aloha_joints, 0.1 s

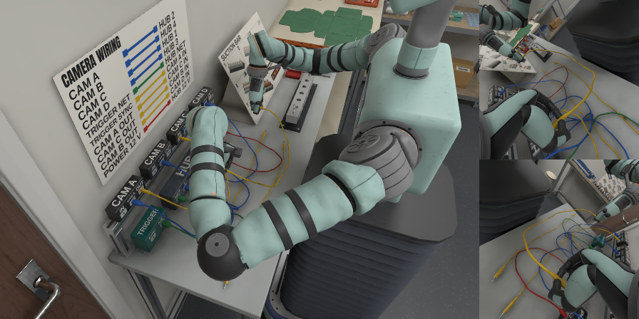R joints 42 39 -29 117 121 -129 21, 372 -142 175, -3 -29 -96, -1 96 -29, 0, tips 15 32 89, 16 47 91, 6 37 53. L joints 53 56 -46 118 117 -100 8, 371 156 175, -3 29 -96, 0 96 29, 0, tips 16 -31 89, 16 -46 91, 5 -37 53. Torso joints 330. Base. Camera 128 688 829, 24 -65 -72, -94 -35 0
[0.931, 0.986, -0.808, 2.067, 2.048, -1.745, 0.135, 0.00, 0.016, -0.031, 0.089, 0.016, -0.046, 0.091, 0.005, -0.037, 0.053, 0.742, 0.688, -0.498, 2.037, 2.119, -2.248, 0.361, 0.00, 0.015, 0.032, 0.089, 0.016, 0.047, 0.091, 0.006, 0.037, 0.053, 0.330, 0.000, 0.000, 0.000]

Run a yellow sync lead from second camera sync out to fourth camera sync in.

[0.936, 0.970, -0.812, 2.025, 2.053, -1.752, 0.112, 0.00, 0.018, -0.047, 0.080, 0.020, -0.030, 0.077, 0.005, -0.037, 0.053, 0.748, 0.673, -0.497, 1.995, 2.115, -2.253, 0.339, 0.00, 0.017, 0.048, 0.079, 0.020, 0.030, 0.078, 0.006, 0.038, 0.053, 0.330, -0.001, 0.000, 0.000]
